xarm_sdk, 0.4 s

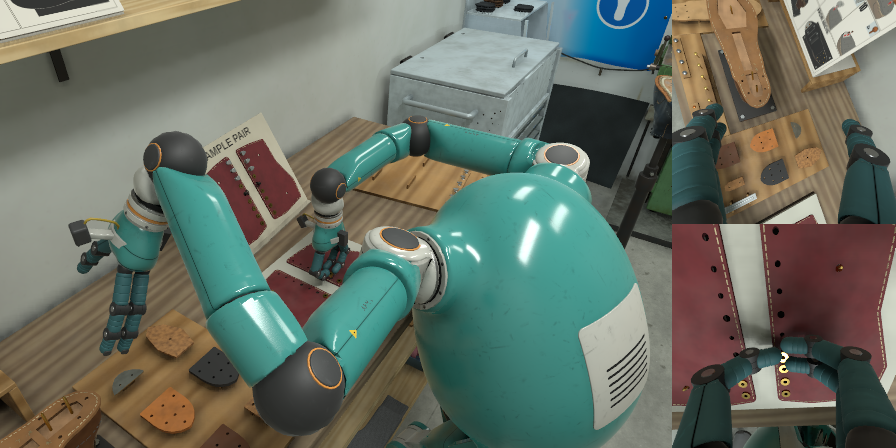R 350 157 853, 0 0 -100, 31 -95 0, 1, tips 0 -11 130, 12 5 130, -12 8 131. L 244 625 1129, 20 54 -82, 98 -7 19, 126, tips 0 75 145, 12 -74 147, -12 -74 147. Base. Camera -338 676 1611, 64 -50 -58, -62 -79 0
right.set_servo_cartesian([350.1, 157.4, 852.8, 180.0, -0.1, 18.1])
right.set_gripper_position(3)
right.move_thumb(0.0, -10.9, 129.9)
right.move_index(11.5, 5.1, 130.1)
right.move_middle(-11.5, 8.2, 130.7)
left.set_servo_cartesian([243.8, 625.3, 1129.4, 167.1, -32.7, 93.1])
left.set_gripper_position(850)
left.move_thumb(0.0, 75.1, 145.4)
left.move_index(11.5, -74.1, 146.5)
left.move_middle(-11.5, -74.1, 146.5)
base.move(0.0, 0.0, 0.0)

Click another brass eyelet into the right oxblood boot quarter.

right.set_servo_cartesian([349.7, 156.3, 850.4, 180.0, -0.1, 18.1])
right.set_gripper_position(0)
right.move_thumb(0.0, -8.8, 128.4)
right.move_index(11.5, 4.1, 129.1)
right.move_middle(-11.5, 5.0, 128.9)
left.set_servo_cartesian([243.8, 625.4, 1129.3, 167.1, -32.7, 93.1])
base.move(0.0, 0.1, 0.0)
